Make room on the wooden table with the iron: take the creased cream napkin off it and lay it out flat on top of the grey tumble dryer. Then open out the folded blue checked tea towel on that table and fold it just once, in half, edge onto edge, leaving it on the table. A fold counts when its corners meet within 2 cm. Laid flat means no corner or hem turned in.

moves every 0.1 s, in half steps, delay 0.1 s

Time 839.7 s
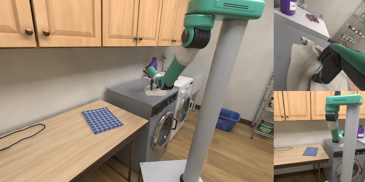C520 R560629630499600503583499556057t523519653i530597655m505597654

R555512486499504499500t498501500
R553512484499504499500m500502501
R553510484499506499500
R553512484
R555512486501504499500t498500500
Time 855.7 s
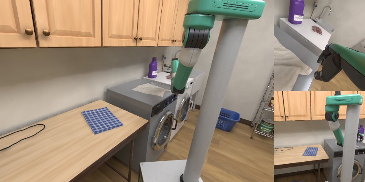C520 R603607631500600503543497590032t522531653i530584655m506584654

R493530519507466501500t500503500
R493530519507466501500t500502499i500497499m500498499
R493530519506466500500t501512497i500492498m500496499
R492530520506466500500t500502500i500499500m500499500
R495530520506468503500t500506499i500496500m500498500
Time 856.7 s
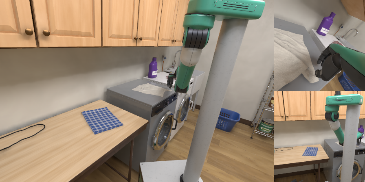C520 R599622642496599511485488598025t521535653i530581654m506581655

hold
R500500500
hold
R500502500
R500514500
R499526499
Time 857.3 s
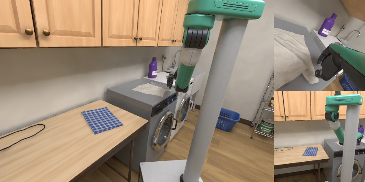C520 R599623642495599512484488598025t521535653i530581654m506581655

R499526499
R499518499
R501508499
hold
R500500500
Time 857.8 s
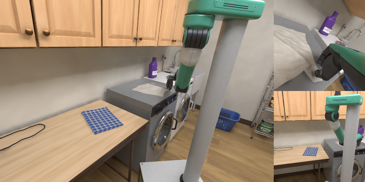C520 R599628642495599512484488598025t522535653i530581654m506581655

hold
hold
R502502504
R505504510
R508506518
R510506521t499500499
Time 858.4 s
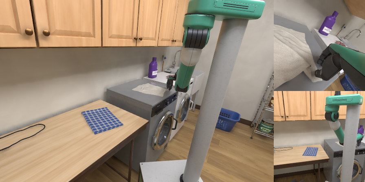C520 R600628644495599511484488598025t522535654i530581654m506581655

R512504525
R514504529
R516502532t498500500
R516502532
R515502531
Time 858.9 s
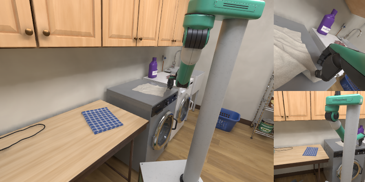C520 R604628652495599511484488598025t522535653i530581654m506581655

R514502532
R514502532
R515500531
R515500528
R512500525t499501501
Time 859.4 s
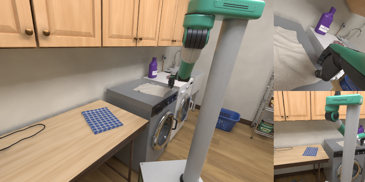C520 R608628660495599511484488598025t521535653i530581654m506581655

R508500515
hold
R500502500
hold
R500500500
R499482499
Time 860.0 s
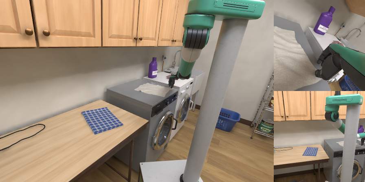C520 R609628662495599511484488598025t521536654i530581654m506581655

R497460497
R488440486t501499499
R475434471500502500500
R459442453497510500500
R444458437494518500500
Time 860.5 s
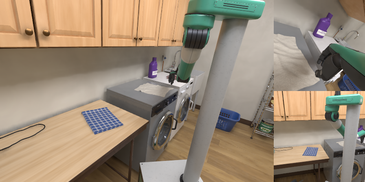C520 R604613656496599512488488598025t521535653i530581654m506581655

R437464427493520499500
R434466424493520499500
R433466423494518500500
R433466423494518500500
R433466423493518499500
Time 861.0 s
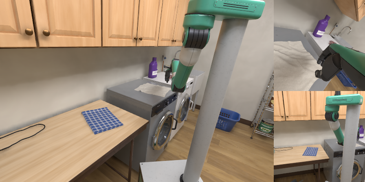C520 R586603635498600508506492599025t521535653i530581654m506581655

R431466424493518499500
R433466423494518500500
R434466424494518500500
R433466423493516499500
R431466424492516500500
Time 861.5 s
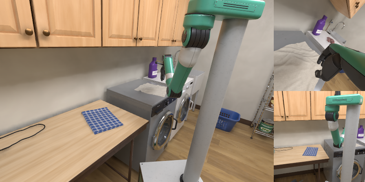C520 R567594614500600505523495597025t521535653i530581654m506581655

R434466427493518502500
R440468432494516500500
R455476446494512500500
R468484464496508499500
R483492484496504499500
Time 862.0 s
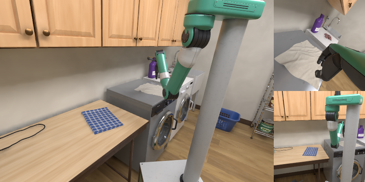C520 R553587598500600502536498593025t521535653i530581654m506581655

hold
R500500500
hold
R499500501
R486508509501496501500
R472518518503490500500
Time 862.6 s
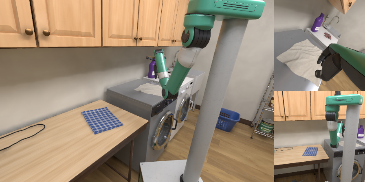C520 R552587598500600500536499593025t521535653i530581654m506581655

R455530527503484500500
R440540537504480501500
R435546543507478501500
R432548543507476501500
R431548544506476503500
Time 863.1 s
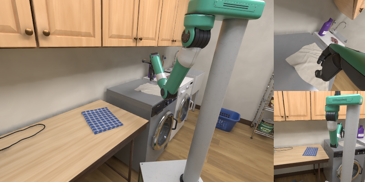C520 R538597608500600504519496598025t521535653i530581654m506581655

R428548545507476504500
R431546544509476503500
R431546544509476503500
R429548546509474503500
R435548543509476503500
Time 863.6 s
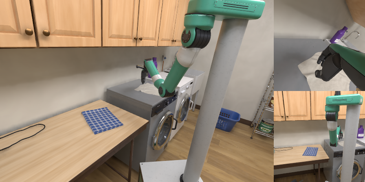C520 R518610621498600509496491600025t521535653i530581654m506581655

R451552531506484503500
R469552518503490503500
R486550509
R497542503
R500532500
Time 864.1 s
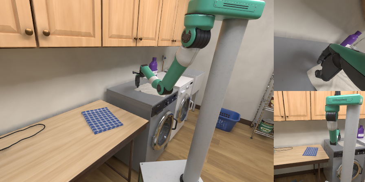C520 R508624627496599511485489598025t521535653i530581654m506581655

R500520500
R500510500
R501502499
hold
hold
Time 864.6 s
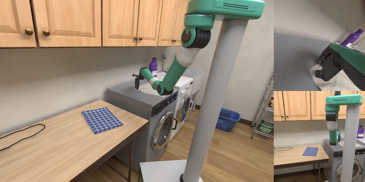C520 R508628627495599511485488598025t521535653i530581654m506581655

hold
R494502500
R489502500
R483502500
R480502501
R477502501t500500501
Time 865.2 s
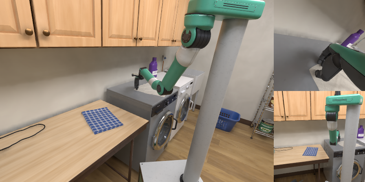C520 R506628627495599511485488598025t521535653i530581654m506581655

R476502502t501500501
R475502501
R477504501
R487504499
R496504499
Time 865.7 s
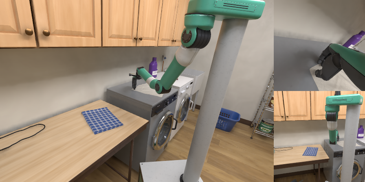C520 R500628628495599511485488598024t521536653i530581654m506581655

hold
Rt502498500
R500500500
R501484499
R503462497
R508442491
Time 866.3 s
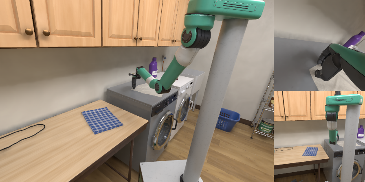C520 R499624627495599511485488598026t522534653i530581654m506581655

R516432480500502500500t499501500
R526438467497514500500
R535450454493526499500
R544452442491530497500
R549450434491532497500
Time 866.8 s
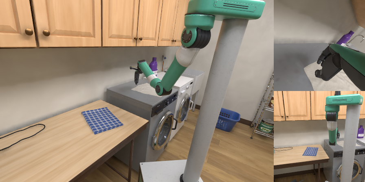C520 R508608617497600509501491600025t522535653i530581654m506581655

R552450431491532497500
R555450431491532497500
R552450433491530497500
R548456438490528496500
R537466452491522497500
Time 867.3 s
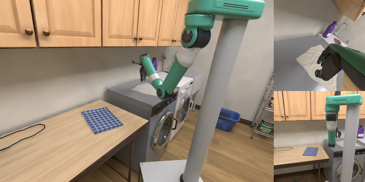C520 R522594598499600503529497596025t521535653i530581654m506581655

R525476468493514499500
R512488484496508499500
hold
hold
hold
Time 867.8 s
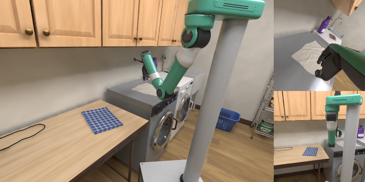C520 R525591593499600501536499593025t521535653i530581654m506581655

R505504518501496499500
R512510539507494498500
R517518560511492500500
R521524577514488500500
R525526587517486500500
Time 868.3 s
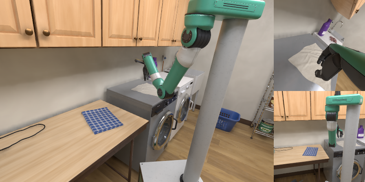C520 R529595606500600507529493595025t521535653i530581654m506581655

R527526591518486498500
R528528593518486498500
R527528591520486499500
R527526591520486499500
R527526591520484499500
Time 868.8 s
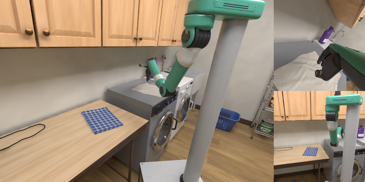C520 R536603632501597523516478596025t521535653i530581654m506581655

R528528593520484499500
R528528593520486499500
R528528593520486499500
R528528593520486499500
R527528591520486499500
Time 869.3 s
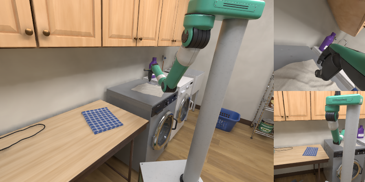C520 R544611659498593538502462593025t521535653i530581654m506581655

R525528590520486499500
R521536574516488501500
R511544555510492501500
R504546534
R499542521503500500500
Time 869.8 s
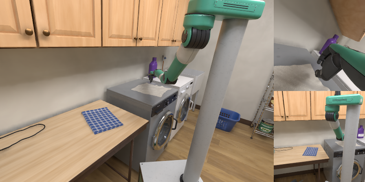C520 R549621677494588547493453588025t521535653i530581654m506581655

R499532510
R500522503
hold
hold
R499502499
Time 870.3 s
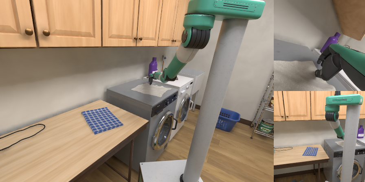C520 R548626678495588548494452588024t521536653i530581654m506581655

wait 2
R497502503t500499500
R495502506
R490502510
R486500512
R485498513
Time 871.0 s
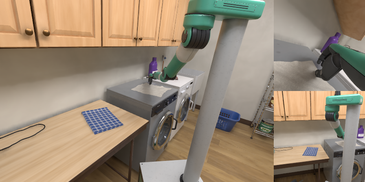C520 R547626680495588548494452588024t521536653i530581654m506581655

R485498513t501498500
R483498515
R483498512
R490498507t500499501
hold
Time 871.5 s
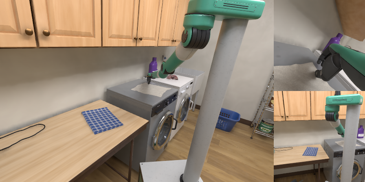C520 R543626684494588548494452588026t522535653i530581654m506581655

Rt500501500
hold
R503496500
R504482496
R501468487
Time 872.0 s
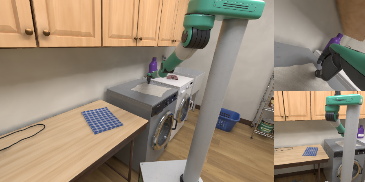C520 R543625684495588548494452588025t522535653i530581654m506581655

R501454476
R503446467
R504448457497504500500
R504456449490514502500
R507462435486522503500
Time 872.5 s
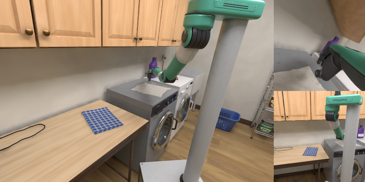C520 R544612675495589546496454589025t522535653i530581654m506581655

R508462419483524503500
R509460409482526505500
R510460408482526505500
R510462408482526502500
R509462409479526502500
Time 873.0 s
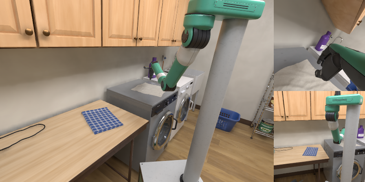C520 R546602650500595532519468593025t522535653i530581654m506581655

R507462408479526502500
R510462408480526503500
R509462409480526503500
R510462411479526502500
R509462412479526502500
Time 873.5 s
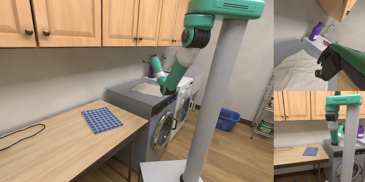C520 R548591623501599515542485590025t522535653i530581654m506581655

R510464416480524503500
R509468429483520503500
R507478449486516500500
R502486472490510499500
R500494492
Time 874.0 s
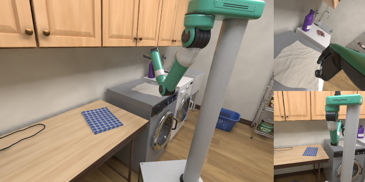C520 R550584603500600502558499582025t522535653i530581654m506581655

hold
hold
R500498500500502500500
R499500499500500500500t500497500i500503500m500503499
R491502492500494500500t500491500i500508500m500509499
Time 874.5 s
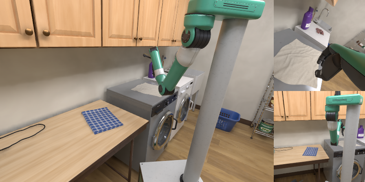C520 R550583602500600501559499581025t522535653i530581654m506581655

R481504482500486500500t500486500i500513500m500514500
R467506471500476500500i500511500
R456510462500470500500
R453512456500468500500
R451512456499466501500
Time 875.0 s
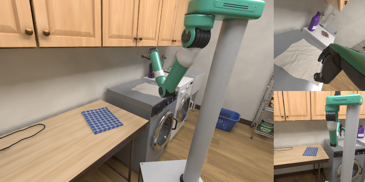C520 R542585595501600501541499591053t521522653i530595654m506595655

R451510456499466501500
R451510456499466501500
R452512455499464501500
R453512456499464501500
R452510458500466500500
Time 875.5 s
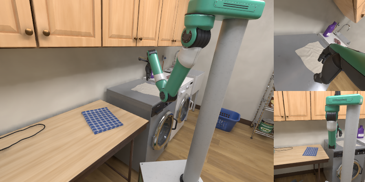C520 R528588583500600500508500600053t521521653i530595654m506595655

R451510456500466500500
R452512455499466501500
R451512456499466501500
R451512456499466501500
R452514455499466501500
